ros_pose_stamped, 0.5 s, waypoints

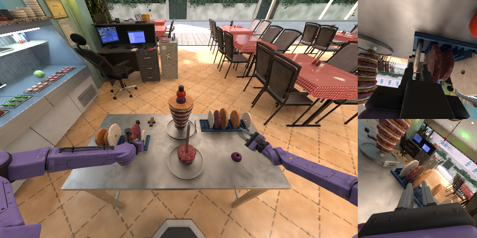R 592 -371 153, 87 47 -17, 43 -54 73, 23. L 549 236 112, 77 1 -64, -1 100 0, 23. Base. Head 0 45. Camera 132 0 717, 71 0 -70, 0 -100 0
right_pose: {position: {x: 0.5916, y: -0.3707, z: 0.1533}, orientation: {x: 0.604, y: 0.470, z: 0.635, w: 0.107}}
right_gripper: {position: 0.0234}
left_pose: {position: {x: 0.5493, y: 0.2361, z: 0.1123}, orientation: {x: -0.007, y: 0.907, z: 0.001, w: 0.422}}
left_gripper: {position: 0.0233}
base: {forward: 0.0000, left: 0.0000, turn_left: 0.000}
head: {pan: 0.002, tilt: 0.781}

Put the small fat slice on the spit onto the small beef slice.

right_pose: {position: {x: 0.6395, y: -0.4533, z: 0.1423}, orientation: {x: 0.759, y: 0.212, z: 0.613, w: 0.047}}
left_pose: {position: {x: 0.5492, y: 0.2361, z: 0.1122}, orientation: {x: -0.007, y: 0.907, z: 0.001, w: 0.422}}
